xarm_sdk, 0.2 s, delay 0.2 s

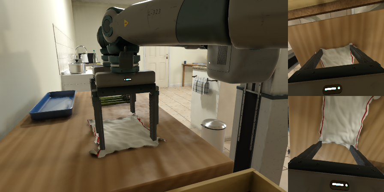R 583 146 29, -1 0 -100, 95 32 -1, 121. L 539 355 30, -1 0 -100, 98 19 -1, 117. Base. Camera 539 742 235, -10 -96 -24, -99 11 -2
right.set_servo_cartesian([582.6, 145.8, 29.3, -179.6, -0.1, 108.9])
right.set_gripper_position(805)
left.set_servo_cartesian([539.1, 355.1, 29.8, -179.4, 0.0, 100.9])
left.set_gripper_position(778)
base.move(0.0, 0.0, 0.0)

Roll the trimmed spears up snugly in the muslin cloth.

right.set_servo_cartesian([574.5, 145.4, 32.7, -179.5, -0.1, 125.8])
right.set_gripper_position(825)
left.set_servo_cartesian([548.6, 354.3, 33.0, -179.5, 0.0, 94.1])
left.set_gripper_position(731)
base.move(0.0, 0.1, 0.0)
